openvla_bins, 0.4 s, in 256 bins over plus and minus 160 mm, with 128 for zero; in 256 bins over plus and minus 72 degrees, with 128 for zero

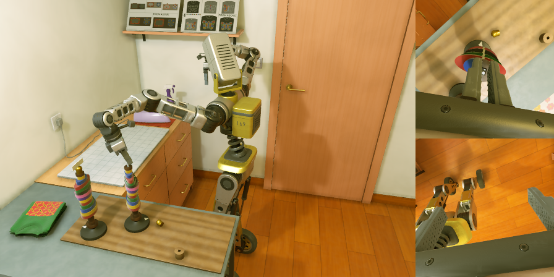R 17 -368 2042, 2 88 47, 41 -44 80, 110. L -324 90 1337, 33 77 55, 38 43 -82, 10. Base. Camera 1894, -2 -88 -47

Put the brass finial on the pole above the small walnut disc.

128 128 128 128 128 128 255 128 128 128 128 130 129 8 128 128 128
